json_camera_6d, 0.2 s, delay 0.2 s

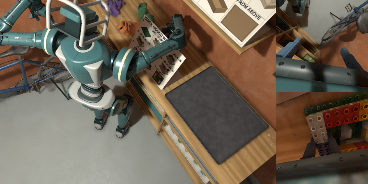R 256 -390 1581, -1 42 91, -52 -78 36, 31. L -590 -449 1361, 0 42 91, -92 -35 17, 110. Base. Camera 1320, 0 -42 -91
{"right": {"position": [0.256, -0.390, 1.581], "rotation": [-0.857, 0.465, -0.221, -0.515, -0.779, 0.357], "gripper": 0.031}, "left": {"position": [-0.590, -0.449, 1.361], "rotation": [-0.388, 0.837, -0.386, -0.921, -0.351, 0.166], "gripper": 0.110}, "base": [0.000, 0.000, 0.000]}

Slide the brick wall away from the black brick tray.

{"right": {"position": [0.256, -0.390, 1.581], "rotation": [-0.857, 0.466, -0.221, -0.516, -0.779, 0.356], "gripper": 0.023}, "left": {"position": [-0.589, -0.449, 1.361], "rotation": [-0.389, 0.837, -0.386, -0.921, -0.351, 0.166], "gripper": 0.110}, "base": [0.004, 0.005, 0.000]}
